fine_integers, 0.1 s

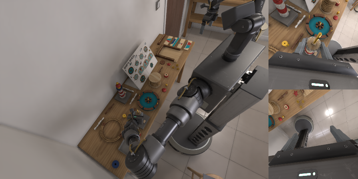R 339 -347 451, 0 0 -100, 0 -100 0, 110. L 321 433 163, 43 -59 -68, -81 -59 0, 48. Base. Camera -27 619 1118, 47 -28 -84, -67 -73 -14
33876,-34750,45053,-31405,-14,3,11000,32120,43315,16325,23107,-11695,10005,4799,0,0,0

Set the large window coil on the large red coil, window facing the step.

33950,-34757,45053,-31406,-13,14,11000,32418,43203,12509,23104,-11703,10009,3764,4,1,-5
